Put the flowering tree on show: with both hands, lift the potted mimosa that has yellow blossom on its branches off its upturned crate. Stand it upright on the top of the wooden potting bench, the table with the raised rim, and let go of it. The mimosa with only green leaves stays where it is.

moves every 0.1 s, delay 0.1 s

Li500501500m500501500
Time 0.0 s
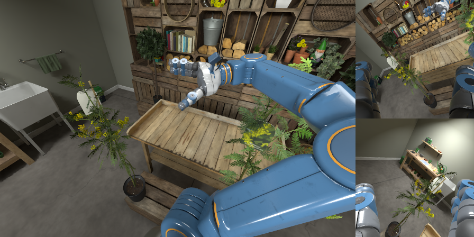C540 R506549346402516486480456588115t500428616i515570617m485570617e567542276 L425539245533518593583542462114t500572616i515429617m485429617e470535151

R495503504498502500500t500505500i500494500m500494500 L500503503500500499500t500495500i500506500m500506500
R486507509496505499500t500511500i500488500m500488500 L500507507500499498500t500488500i500512500m500512500
R476513517493508498500t500511500i500489500m500489500 L499512513499498497500t500488500i500511500m500511500
R467519524490511497500t500510499i500490499m500490499 L498517518499497496500t500490499i500511499m500511499
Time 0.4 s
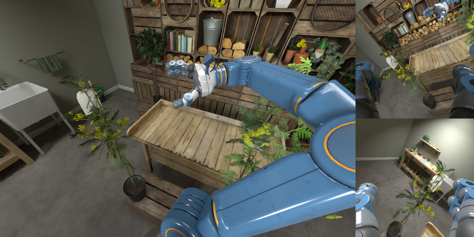C540 R502551349402516490485460591104t500435617i515562618m485562618e566541277 L425541247533518593584540463104t500564617i515438618m485438618e470535152

R463523527489514497500t500510499i500490499m500490499 L498520520499497495500t500490499i500511499m500511499
R463524528489515497500t500511500i500489500m500489500 L499521520499497495500t500489500i500511500m500511500
R465525527489514497500t500511500i500488500m500488500 L499521519499496495500t500488500i500511500m500511500
R467527526489514497500t500512500i500488500m500488500 L499521519498496495500t500497500i500503500m500503500
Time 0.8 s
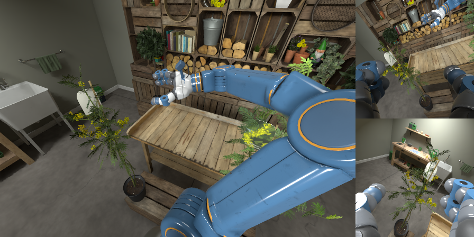C540 R486561360402520507502477597080t500447616i515550617m485550617e559536282 L424550256530517594588533466079t500552616i515450617m485450617e467533154

R470530525489515497500t500511500i500488500m500488500 L499521520498497495500t500492500i500507500m500507500
R472532524488515497500t500511500i500488500m500488500 L499521520499497495500t500496500i500503500m500503500
R475535523488515497500t500509500i500492500m500492500 L499521520499496495500t500494500i500505500m500505500
R478538522489515497500t500505499i500496499m500496499 L499520519499496495500t500489498i500510499m500510499
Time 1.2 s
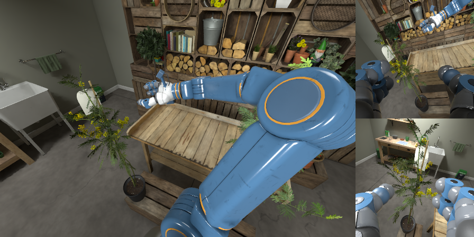C540 R473575371406527523522494597055t500460616i515537618m485537618e550532290 L424560265526517595592525470067t500545616i515456617m485456617e463531160

R481540521489514497500t500502500i500497500m500497500 L499521519499497495500t500501500i500501500m500501500
R483542519488514497500t500502500i500498500m500498500 L499521519499497496500t500503500i500498500m500498500
R484544518488515497500t500508498i500494499m500494499 L498521519499497496500
R486546517489515497500t500503500i500497500m500497500 L499522519499497496500
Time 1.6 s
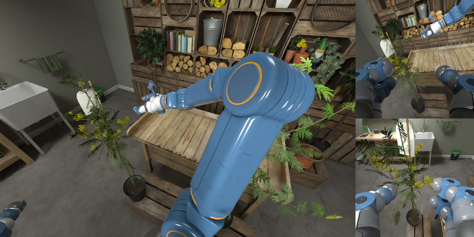C540 R465591379413535535540508591048t500464616i515534617m485534617e538530300 L423568272523516596595519474060t500543616i515459617m485459617e458528167

R488547515489514497500t500504499i500496499m500496499 L499522519499497496500
R489548514489514497500t500507498i500493498m500493498 L499521519499498496500
R490548513489515497500t500499500i500501500m500501500 L499521519499498497500
R492549511489515497500t500498501i500502501m500502501 L500522518499498497500
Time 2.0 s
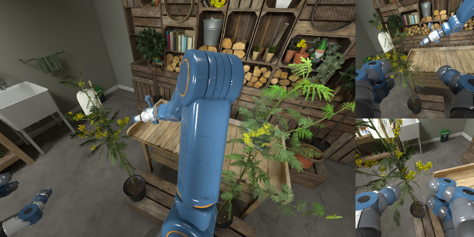C540 R459614387425547546561522576035t500471614i515528616m485528616e518530311 L423579282520517597597512478065t500545616i515457617m485457617e452526178

R493550509489514497500 L500522518499498497500
R493550507488514497500t500498501 L500522518500498498500
R493550506488514497500 L500522518500499498500
R494550504489514497500 L500522518
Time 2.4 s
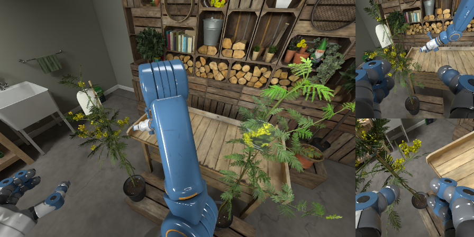C540 R455637391438559551577531556041t500468616i515531617m485531617e497537321 L423589290518517597598508480065t500545616i515457617m485457617e446526190

R495550502489514497500 L500521518500499499500
R495549501489514497500 L500521518
R495549499489514497500 L500522518500499499500
R495549497488514497500 L501522518
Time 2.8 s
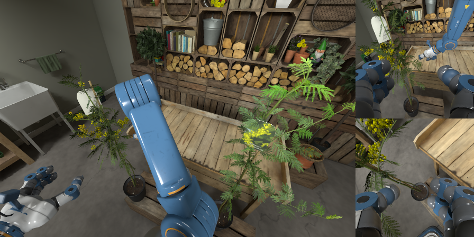C540 R453659392452571552588535533041t500467616i515531617m485531617e480550328 L422599299518517597598506481065t500545616i515457617m485457617e440529204

R494548496488514497500 L501522518e492510531
R494548495489514497500 L500521518500499499500
R496541494491512497500 L501518516
R497530494493509498500 L501514512
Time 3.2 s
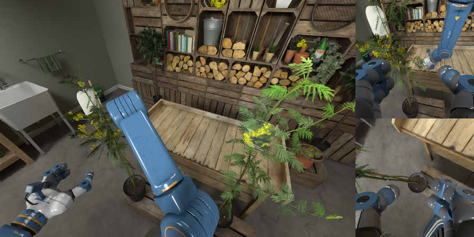C540 R450681390466582547593535507041t500467616i515531617m485531617e469564333 L423608307517517597598504482065t500545616i515457617m485457617e436533217

R498517496495505499500 L500508506
R499506498498502499500 L501503501
hold
L501500499499500500500
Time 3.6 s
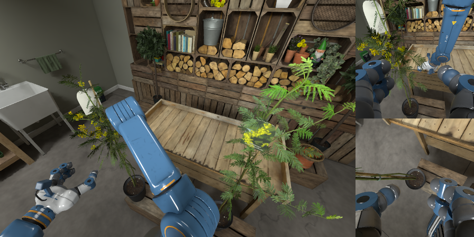C540 R449687388471585544594533498041t500467616i515531617m485531617e465570334 L423611309517516597598504482065t500545616i515457617m485457617e434536222

hold
hold
R501501500 L501500500
R501503500 L501503500
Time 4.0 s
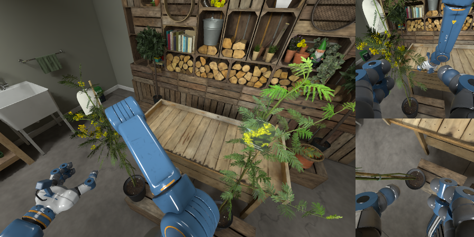C540 R449687389471585544594533499041t500467616i515531617m485531617e465570334 L423611309517517597598504482065t500545616i515457617m485457617e434536222

R500506500e503506502 L500506500e500507501
R500509500e504509501 L500509500e501511499
R501512500e502512500 L500512500e501514498
R500515500e500515500 L501515500e500516499
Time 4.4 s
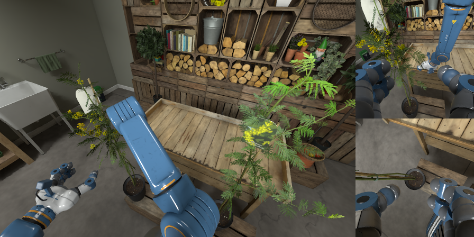C540 R450688389471585544594533498041t500467616i515531617m485531617e466569335 L423612309517517597598504482065t500545616i515457617m485457617e434535223

R500518499e500519500 L500519499e500519500
R500521499e499521500 L500521499e499521501
R500524500e498524501 L501524500e498522503
R500523500e498524501 L501524500e498522503
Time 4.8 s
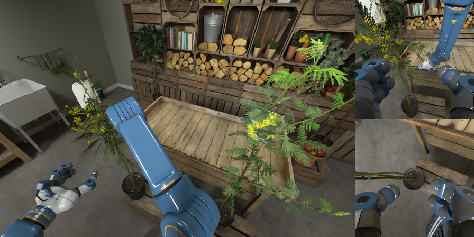C540 R450688389471585544594533499041t500467616i515531617m485531617e466569335 L423612309517517597598504482065t500545616i515457617m485457617e434535223

R500521500e499522500 L500522500e499521502
R500519500e500520500 L500519500e500520500
R500520500e500521500 L500519499e500520500
R501520500e500521500 L500520499e500520500
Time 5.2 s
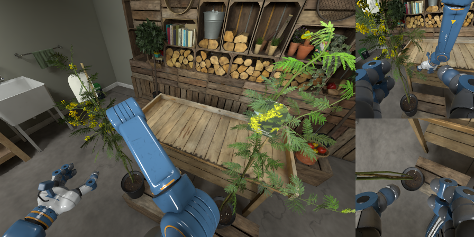C540 R449689389471585544594533499041t500467616i515531617m485531617e465570335 L423613309517517597598504482065t500545616i515457617m485457617e434536224

R501520500e500520500 L501520500e500521500
R500519499e501519500 L501519500e500520499
R500519499e500520500 L500519500e500520500
R500519500e500520500 L500519500e500520500
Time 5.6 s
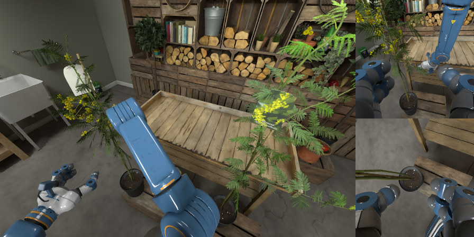C540 R449689389471585544594533499041t500467616i515531617m485531617e465570335 L423613309517517597598504482065t500545616i515457617m485457617e434536223

R500520500e500521500 L500520500e500520500
R501520500e500520500 L500520500e500520500
R501519500e500519500 L500519499e500520500
R500518500e501519500 L501518499e501519499
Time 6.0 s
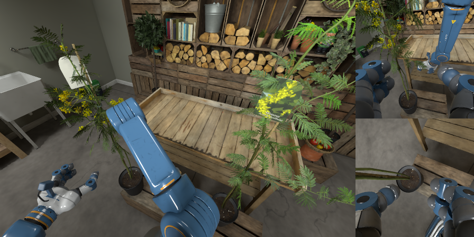C540 R450689389471585544594533499041t500467616i515531617m485531617e465571335 L423613309517517597598504482065t500545616i515457617m485457617e434536224

R500520500e500520500 L501520500e500520500
R500520500e500521500 L500520500e500521501
R500519500e500520500 L500519500e500520500
R500519499e500519500 L501519500e500520500
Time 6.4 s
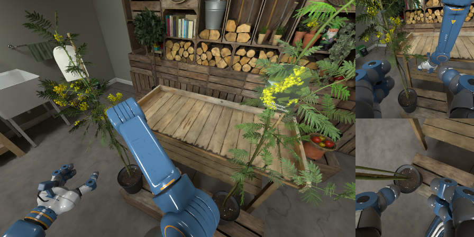C540 R449689389471585544594533499041t500467616i515531617m485531617e465570335 L423613309517517597598504482065t500545616i515457617m485457617e434536224

R501519499e500519500 L501519499e500520500
R501519500e500519500 L500519500e500520500
R500520500e500521500 L500520500e499520501
R500518500e500519500 L500519500e500519500
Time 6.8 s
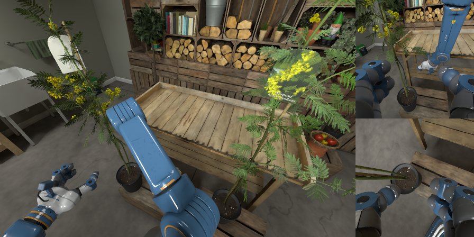C540 R450689389471585544594533499041t500467616i515531617m485531617e465570335 L423613309517517597598504482065t500545616i515457617m485457617e434536224

R500519500e500519500 L500519500e500520500
R500519500e500520500 L501519499e500520499
R500520500e500520500 L501520499e500520500
R500519500e500519500 L500519500e500520500
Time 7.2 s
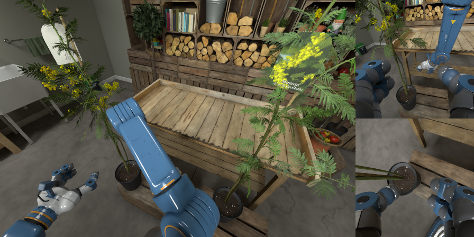C540 R449689389471585544594533499041t500467616i515531617m485531617e465570335 L423613309517517597598504482065t500545616i515457617m485457617e434536224

R501519500e500520500 L500519500e500520500
R501519500e500520500 L500519500e500520500
R500520499e500520500 L500519500e500520500
R500519499e500520500 L500519500e500520500
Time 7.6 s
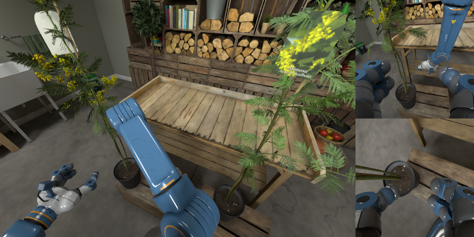C540 R450689389471585544594533499041t500467616i515531617m485531617e465572335 L423613309517517597598504482065t500545616i515457617m485457617e434537224

R500520500e500520500 L501520500e500520501
R500519500e500519500 L501519499e500519500
R500518500e500519500 L500519499e500519500
R500517500e500518500 L500518500e500519500
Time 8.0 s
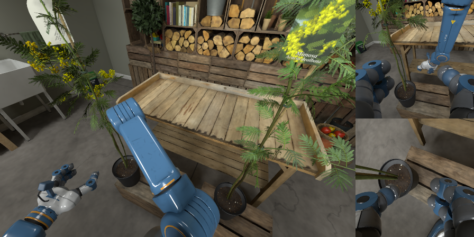C540 R449689389471585544594533499041t500467616i515531617m485531617e465571335 L423613309517517597598504482065t500545616i515457617m485457617e434536224

R500518500e500519500 L500518500e500519500
R501519500e500519500 L500518500e500519500
R500519500e500520500 L501519500e500519500
R500517500e501518500 L501517500e501519499
